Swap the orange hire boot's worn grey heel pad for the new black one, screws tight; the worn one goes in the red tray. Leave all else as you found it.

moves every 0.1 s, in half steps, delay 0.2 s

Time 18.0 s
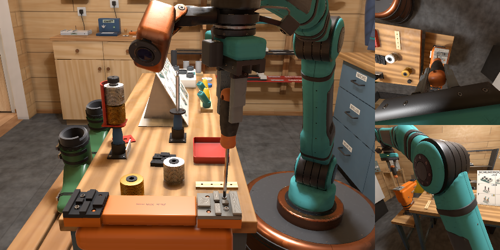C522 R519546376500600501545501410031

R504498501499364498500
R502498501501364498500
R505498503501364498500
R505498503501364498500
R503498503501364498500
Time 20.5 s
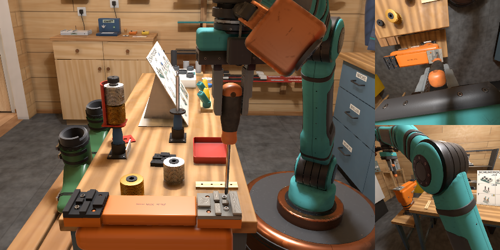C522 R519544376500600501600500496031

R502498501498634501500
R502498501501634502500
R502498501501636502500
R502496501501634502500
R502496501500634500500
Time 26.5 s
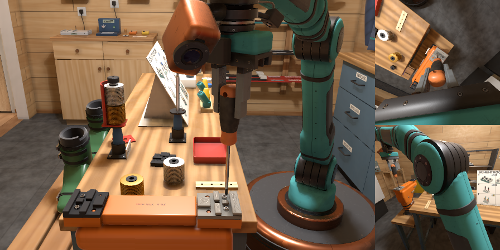C522 R519545377502600500566499425031

R504496501500634500500
R504496501500634500500
R503496503502634499500
R503498503502634499500
R503496503502632499500
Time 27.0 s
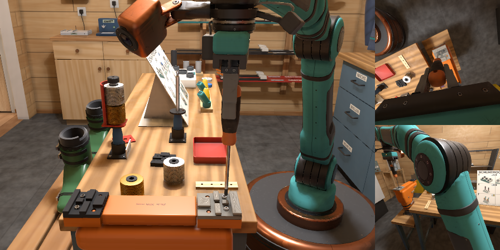C522 R519545377501600499470499405031

R502496501500620500500
R504496501500602500500
R502504501500568500500
R502510499
R500510500
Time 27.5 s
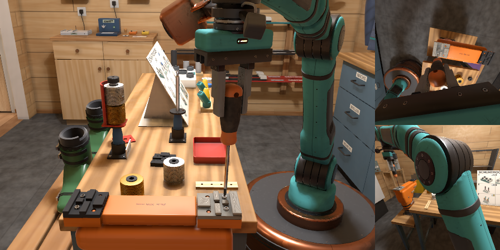C522 R520545377500600498405499469031

hold
R502502499500500500500
hold
hold
R502500501500454500500
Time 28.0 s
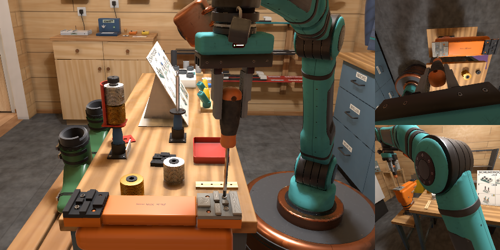C522 R519546377500600499401500483031

R502500501500408500500
R502500501500372500500
R502500501500364500500
R502500501498362501500
R503500503498362501500
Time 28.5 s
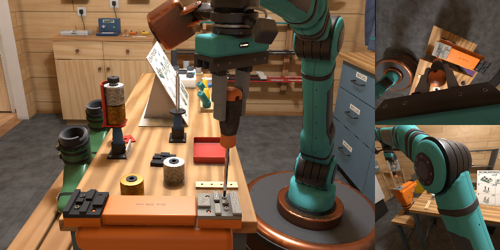C522 R519546377501600500423500437031

R503500503498362501500
R502500501498362501500
R502498501499362498500
R502498501499362498500
R502498501499362498500
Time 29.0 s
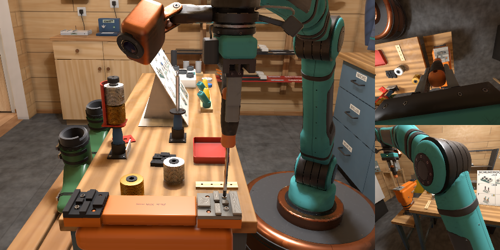C522 R519546377501600501515500401031

R502498501499362498500
R502498501499362498500
R502498501499364498500
R504498501499364498500
R504498501499364498500
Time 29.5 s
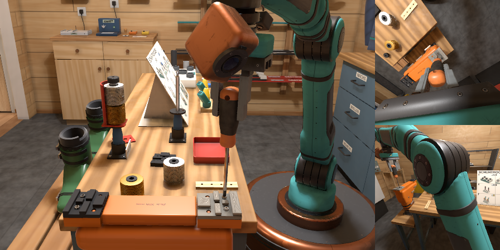C522 R519546377500600501593501463031

R504498501501364498500
R504498501501364498500
R504498501501364498500
R505498503501364498500
R503498503501364498500
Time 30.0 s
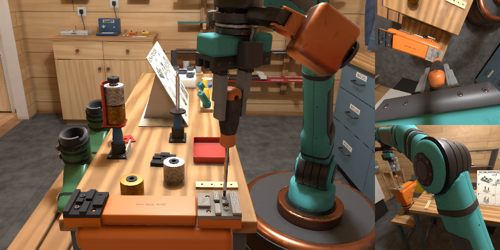C522 R519546376498600501579501561031

R503498503501366498500
R503498503501370498500
R504492501502406499500
R504484501502454499500
R504484501502526499500
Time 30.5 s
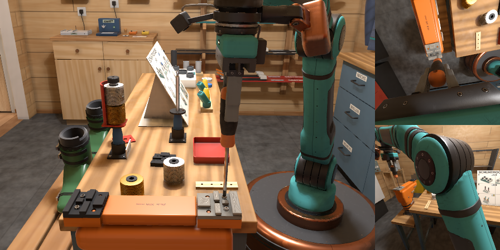C522 R519546377498600499491501600031

R502490501502584499500
R502496501500620500500
R502496501498632501500
R500496500498634501500
R501496502498634501500
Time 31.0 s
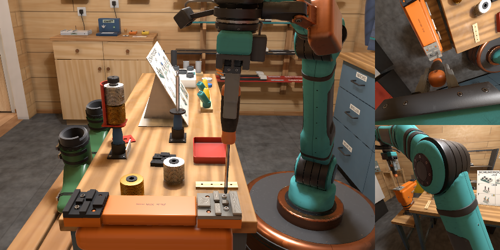C522 R520545376499600501528499596031

R500496500498634501500
R501496502498634501500
R501496502498634501500
R502498501500634500500
R504498501500634500500
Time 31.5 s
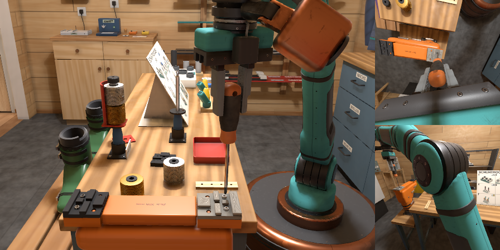C522 R519544376500600501596500527031

R504498501501636502500
R503496503501636502500
R503496503501634502500
R503496503501634502500
R502496501501634502500
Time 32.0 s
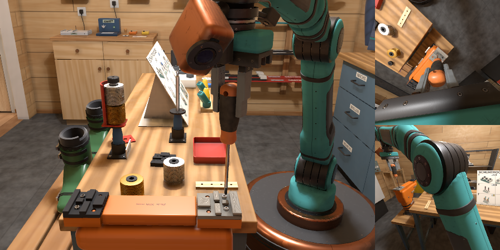C522 R519544377501600501573500431031

R502496501500634500500
R502496501500634500500
R502496501500634500500
R502496501502636499500
R502496501502634499500
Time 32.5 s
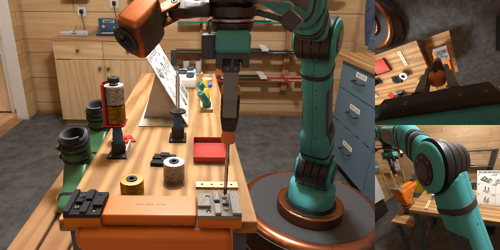C522 R519544377502600499480499402031

R503498503502632499500
R505498503500620500500
R505496503500602500500
R504500501500568500500
R504508501
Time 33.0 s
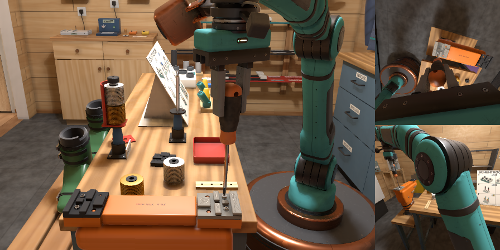C522 R519545377500600498407500462031

R504510501
hold
hold
R502498501
hold
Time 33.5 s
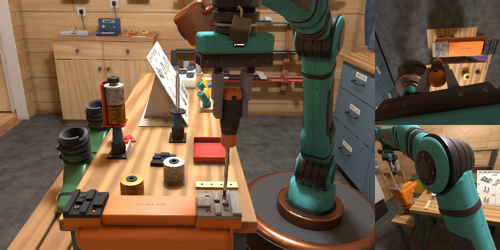C522 R520546377500600498401499483031

hold
hold
R501500502502456499500
R501502502502410499500
R501502502502372499500
R501502502500364500500
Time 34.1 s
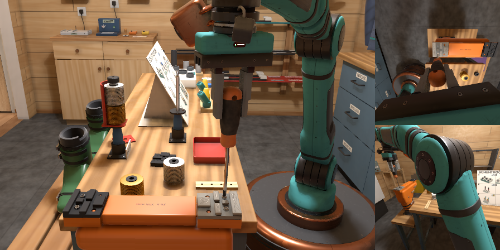C522 R519546377500600499404500471031

R501502504500364500500
R501502502500364500500
R502502501500364500500
R502502501500362500500
R502502501498362501500
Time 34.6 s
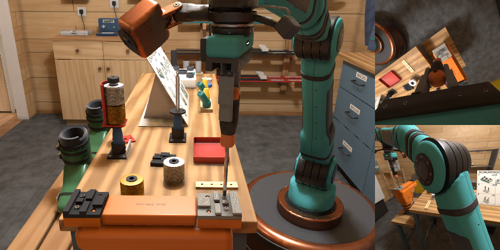C522 R519546377502600500474500403031

R502502501498362499500
R502502501499364498500
R502502501500364500500
R502502501500364500500
R503502503499364498500
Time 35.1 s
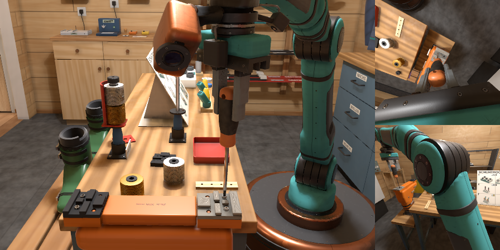C522 R519546377501600501570500428031

R502502501499364498500
R502502501501362498500
R502502501501362498500
R502502501501362498500
R502502501501364498500
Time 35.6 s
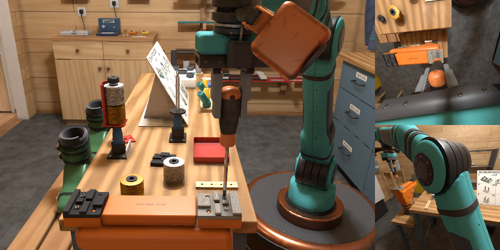C522 R519546377499600501597501523031

R502502501502364499500
R504502501502364499500
R502502501502362499500
R503502503502368499500
R503496503502404499500
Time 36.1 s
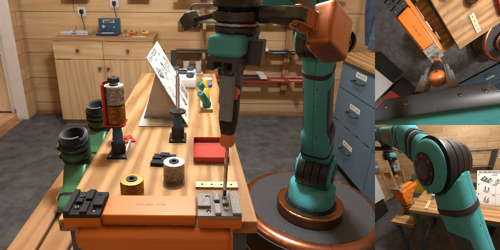C522 R519546376498600500530501595031

R505488503502454499500
R505486503502526499500
R503488503502582499500
R502494501500620500500
R502496499500632500500
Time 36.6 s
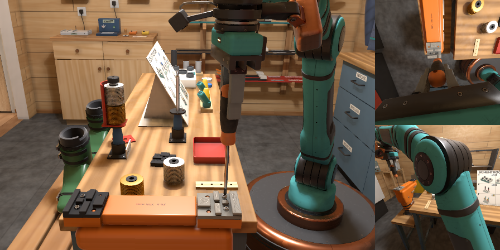C522 R519545377499600500490500600031

R502496499498634501500
R502496499498634501500
R501498502498634501500
R501498502500634500500
R501498504501634502500
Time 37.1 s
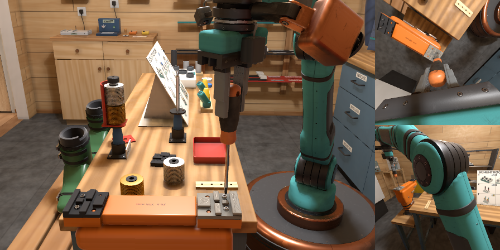C522 R519545376500600501578499563031

R502496501501634502500
R502496501499634502500
R502496501499634502500
R501498502501634502500
R502498501500634500500
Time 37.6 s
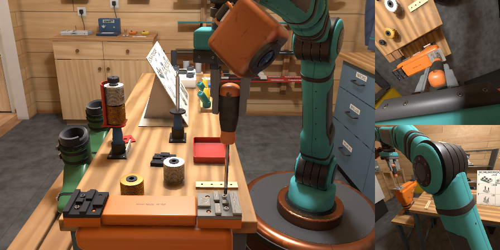C522 R519545376501600501594500466031

R502498501500634500500
R502498501501636502500
R503496503501636502500
R504496501501636502500
R504496501500634500500
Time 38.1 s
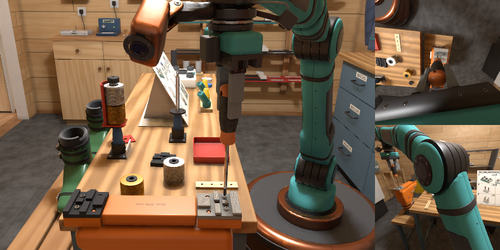C522 R519545377502600500520500402031

R502496501502634499500
R502496501502634499500
R503496503502632499500
R503496503500620500500
R503496503500602500500
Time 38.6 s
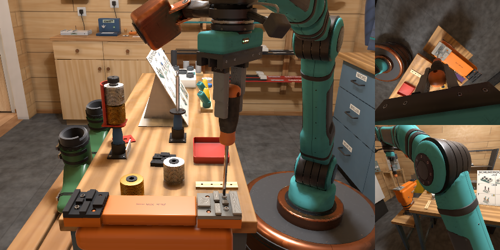C522 R519545377501600499427500432031

R502502501500568500500
R502508501
R502510501
hold
hold
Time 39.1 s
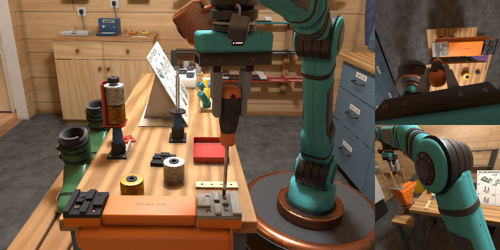C522 R519546377500600498401500483031

hold
R502502501502454499500
R502502501501408502500
R502502501501372502500
R502502501501364502500
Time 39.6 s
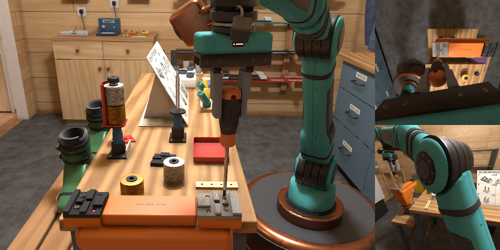C522 R519546377501600498404500471031

R500502500500362500500
R500502500500362500500
R501502502500362500500
R501502502498362501500
R501502502498362501500
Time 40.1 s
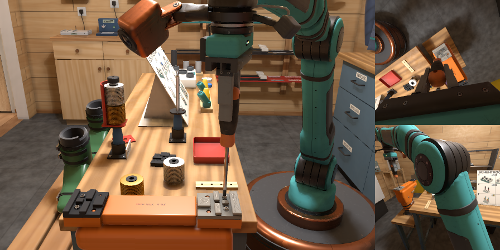C522 R519546377502600500474501403031

R500504500500362500500
R500504500500362500500
R502502499500362500500
R502502501500362500500
R502502501500362500500
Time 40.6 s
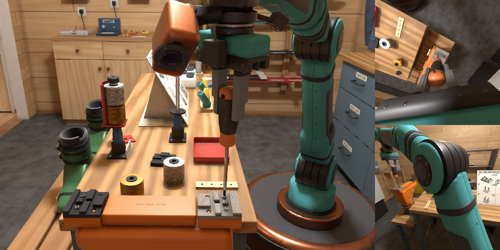C522 R519546377501600501570500428031

R502502501500362500500
R500502500500362500500
R500502500500362500500
R500502500500362500500
R502502499500362500500
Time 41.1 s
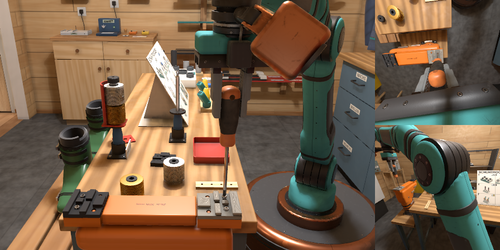C522 R519546376499600501597500523031

R502502499500362500500
R504502499500362500500
R504502501500362500500
R504502501500368500500
R502494501500404500500
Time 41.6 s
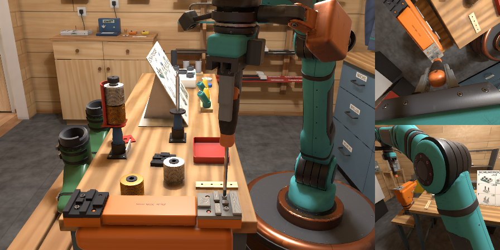C522 R519546376499600500530500595031

R502488499502452499500
R502486499500524500500
R504488501501582502500
R504492501501620502500
R502496501500630500500
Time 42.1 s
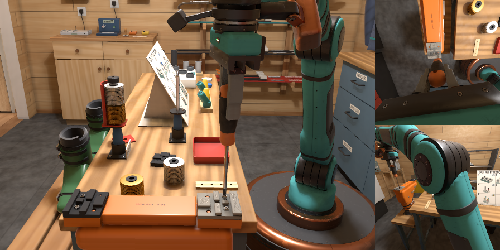C522 R519545376499600500490500600031

R500498500498632501500
R499498504498634501500
R501498504498634501500
R503498503498636501500
R502498501498634501500
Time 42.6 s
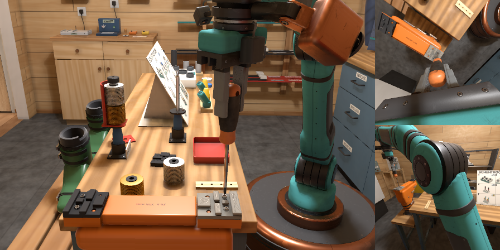C522 R519544376499600502578500563031

R502496501499634502500
R502496501501634502500
R502498501500634500500
R503498503500634500500
R503498503500634500500
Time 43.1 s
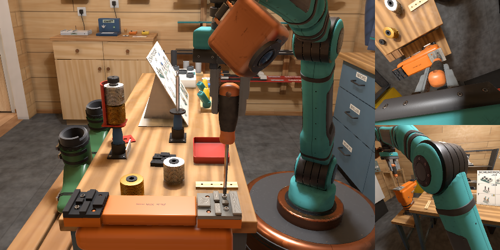C522 R519544376501600501594500467031

R505496503501636502500
R504496501501636502500
R504496501501634502500
R502496501500634500500
R502498501500634500500
